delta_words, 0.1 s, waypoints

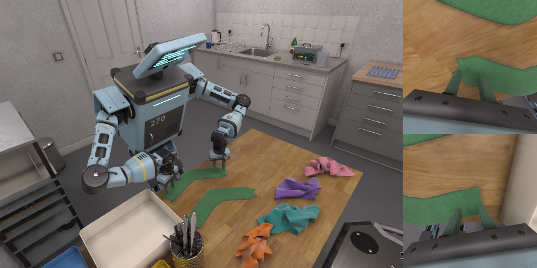R -200 849 804, 0 100 0, -52 -1 -85, 38. L 67 855 961, 0 100 0, -99 0 -11, 38. Base. Camera 1651, -2 54 84, 100 4 0

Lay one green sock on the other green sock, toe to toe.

R down 30 away 1 tipaway 1 cw 1 L right 2 down 25 away 1 cw 5 B500501500
